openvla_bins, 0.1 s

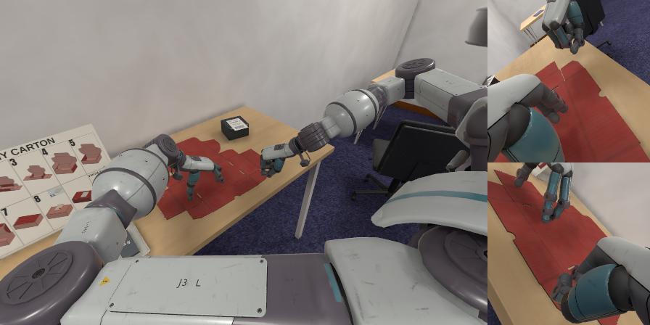R 106 44 945, -8 69 72, -93 -31 19, 0, tips 47 78 128, 30 53 79, 7 50 80. L -147 95 870, 3 77 64, -77 43 -48, 116, tips 23 11 152, 30 -130 154, 7 -121 156. Base. Camera 1480, -1 -78 -62

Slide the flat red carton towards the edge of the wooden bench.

121 118 142 126 124 120 0 128 128 128 128 128 128 128 128 128 116 124 131 129 128 126 254 128 128 128 128 128 128 128 128 128 128 128 128
